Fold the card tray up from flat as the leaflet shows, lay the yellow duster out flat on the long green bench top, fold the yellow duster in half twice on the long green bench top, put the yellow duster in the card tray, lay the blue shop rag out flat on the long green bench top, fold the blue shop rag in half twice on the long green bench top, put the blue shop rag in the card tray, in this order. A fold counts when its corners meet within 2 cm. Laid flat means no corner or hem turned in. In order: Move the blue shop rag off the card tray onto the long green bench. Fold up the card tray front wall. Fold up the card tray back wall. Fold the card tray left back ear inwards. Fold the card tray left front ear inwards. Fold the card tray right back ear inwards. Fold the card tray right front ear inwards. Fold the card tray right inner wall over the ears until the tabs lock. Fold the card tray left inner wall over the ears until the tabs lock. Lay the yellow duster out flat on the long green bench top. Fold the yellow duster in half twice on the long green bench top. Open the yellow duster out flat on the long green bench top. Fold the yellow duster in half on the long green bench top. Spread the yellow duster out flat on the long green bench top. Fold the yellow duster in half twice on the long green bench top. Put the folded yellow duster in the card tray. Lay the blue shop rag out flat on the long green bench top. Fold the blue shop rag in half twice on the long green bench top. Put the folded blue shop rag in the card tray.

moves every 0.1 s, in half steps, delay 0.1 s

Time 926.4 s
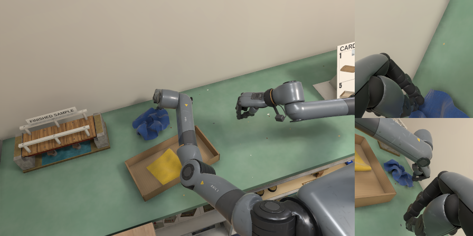C550 R547714427476597509410474535000t515541623i524549624m506545563r486543556e669691412 L462743468462592506499506400000t512454622i523454623m506456568r487459561e502700356

L501496498500492494500t504510501i501489502m500501503r500501503
L502496496502486490500t504524502i502474503m500500505r500501506
L502496496502482486500t502524501m500500506r500500506
L502496496502482486500t502518501i502478500m500500505r500500504
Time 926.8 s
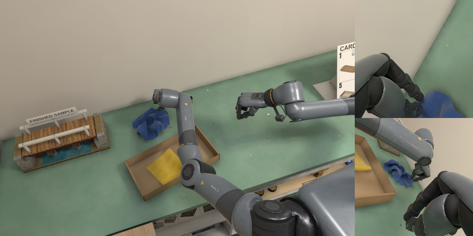C550 R547714427476597509410474535000t515541623i524549624m506545563r486543556e669691412 L463742467468595504507507400003t515468623i525440627m506456571r487460564e503700356

L502494496504482486500i501492498
L502494494504480486500
L502494494502480484500t501501500
L502496494502482484500
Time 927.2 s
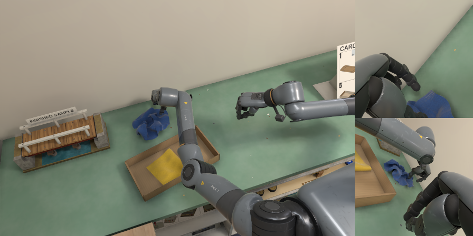C550 R547714427476597509410474535000t515541623i524549624m506545563r486543556e669691412 L463741466478598502522507403022t516480624i526427625m506456575r487460566e503700356

L502496496502482486500
L502496496502482486500
L502494496504480486500
L502496494504482486500
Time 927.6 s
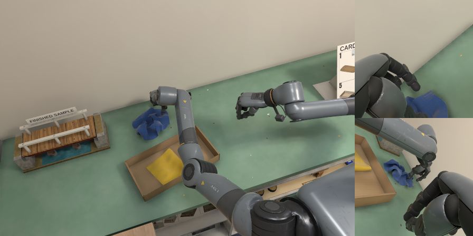C550 R547714427476597509410474535000t515541623i524549624m506545563r486543556e669691412 L464741466489599502536506407022t517480624i526427625m506456575r487460566e504700357

L502496494503484488500
L500498496502488490500
L499498497501490492500
hold
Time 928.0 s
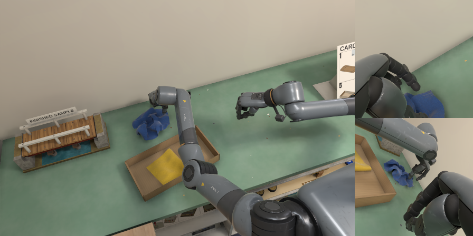C550 R547714427476597509410474535000t515541623i524549624m506545563r486543556e669691412 L465740465498600503546504411022t517480624i526427625m506456575r487460566e504701356

hold
L501500498
hold
hold
L502502496498500499500
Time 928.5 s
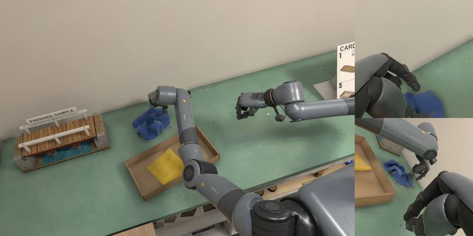C550 R547714427476597509410474535000t515541623i524549624m506545563r486543556e669691412 L465740464498600503548504412022t517480624i526427625m506456575r487460566e504701356

L503506493498502499500
L504510486498504499500
L505514483496504498500
L504516484
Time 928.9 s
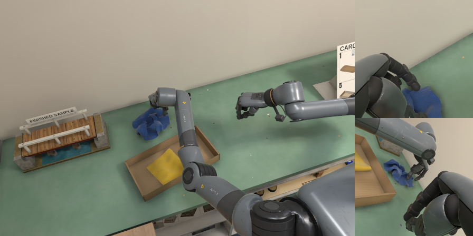C550 R547714427476597509410474535000t515541623i524549624m506545563r486543556e669691412 L465741462499600502546502411022t517480624i526427625m506456575r487460566e503702355

L505520487499502497500
L506520490499502497500
L505520493
L502516496
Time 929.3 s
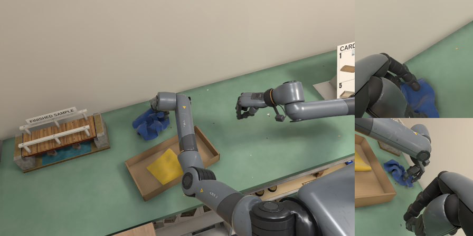C550 R547714427476597509410474535000t515541623i524549624m506545563r486543556e669691412 L467746460500600501545500411022t517480624i526427625m506456575r487460566e503705352

L501512498
hold
hold
L500500500
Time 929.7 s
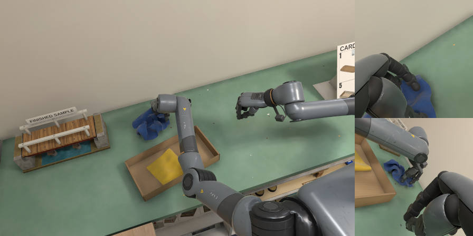C550 R547714427476597509410474535000t515541623i524549624m506545563r486543556e669691412 L467748459501600500545500411022t517480624i526427625m506456575r487460566e503706352

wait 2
L500504500
L501510498
L501512498
L500512500
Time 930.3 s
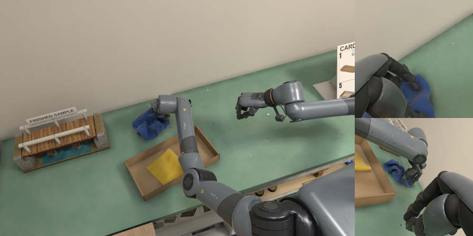C550 R547714427476597509410474535000t515541623i524549624m506545563r486543556e669691412 L467749459501600500545500411022t517480624i526427625m506456575r487460566e503706352

L500510500
L500512500
Li500499501
L500510500
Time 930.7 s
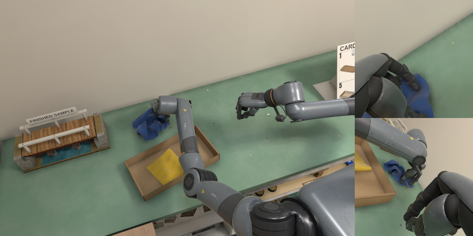C550 R548713427476597509410474535000t515541623i524549624m506545563r486543556e669691412 L467750459500600501545501411022t517481624i526428625m506456575r487460566e504706352

hold
Li500498500
Li500497500
hold
Lt500498500i500501500
Lt500495500i499504500
hold
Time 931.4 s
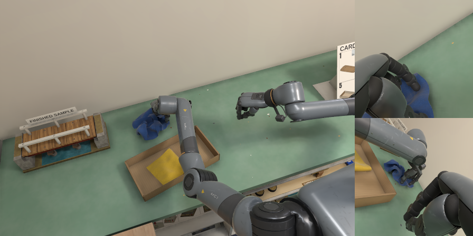C550 R547713427476597509410474535000t515541623i524549624m506545563r486543556e669691412 L467750460500600501545501411022t517480624i526428625m506456575r487460566e504707352

Lt500495500i499505500
Lt500495500i499505500
hold
Lt501495500i500505500
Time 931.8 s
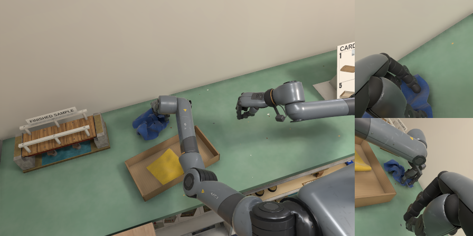C550 R548713427476597509410474535000t515541623i524549624m506545563r486543556e669691412 L467750460500600501545501411015t516476624i525432625m506456575r487460566e504707352

Lt501495500i500505500
Li499505500
Lt500495500i499505500
Lt500495500i500505500
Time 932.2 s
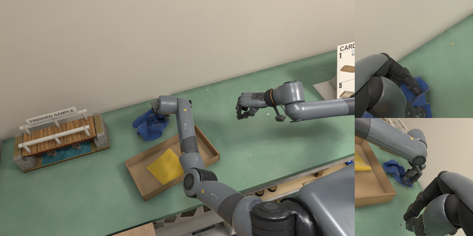C550 R548713427476597509410474535000t515541623i524549624m506545563r486543556e669691412 L467749460500600501545501411007t517471624i525437625m506456575r487460566e504707352

Lt500495500i500505500
Lt500495500i500505500
Lt500495500i500505500
Lt500495500i500506500
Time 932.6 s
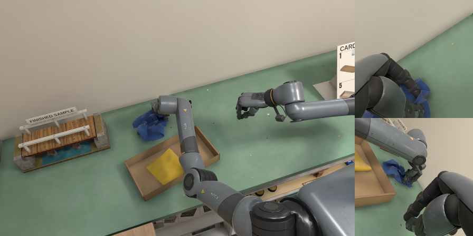C550 R547713427476597509410474535000t515541623i524549624m506545563r486543556e669691412 L467749460500600501545501411000t517466624i524443625m506456575r487460566e504707352

Lt500494500i499506500
Lt500494499i500504499
Lt501492499i500501499
Lt501490497i499509497
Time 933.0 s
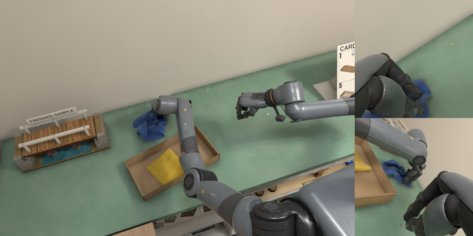C550 R547713427476597509410474535000t515541623i524549624m506545563r486543556e669691412 L467749460500600501545501411000t516463625i524447626m506456575r487460566e504707352

L497512497t503485495i499514494m500500497r500500497
Lt503479492i498520491
Lm500500497r500500497
Lm500500497r500500497
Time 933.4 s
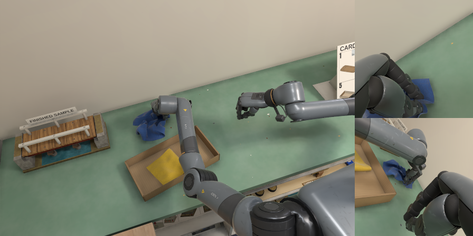C550 R548713427476597509410474535000t515541623i524549624m506545563r486543556e669691412 L467749460501600501545501411000t515461624i524448625m506456572r487460564e504707352

Lm500500497r500500497
Lm500500497
L500502500500500500500m500500497r500500497
L499500497m500500497
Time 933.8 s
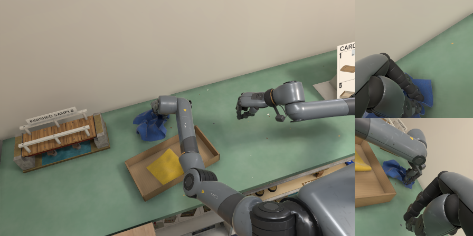C550 R548713427476597509410474535000t515541623i524549624m506545563r486543556e669691412 L467750460501600501545501411000t513460624i524449625m506456569r487460561e504707352

L499498497497500501500m500500497r500499497
L502488496m500500497
L503478497t506482494
L503474497m500499498r500499499
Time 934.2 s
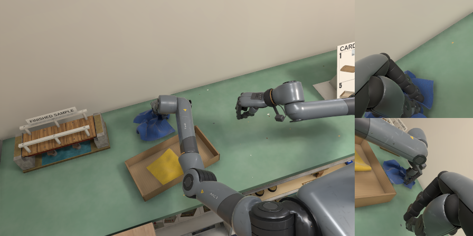C550 R547714427476597509410474535000t515541623i524549624m506545563r486543556e669691412 L467749459500600500545500411000t512460623i524450625m506456565r487459558e503707352

L503474499
L503478499r500499499
L503480499
L503484499
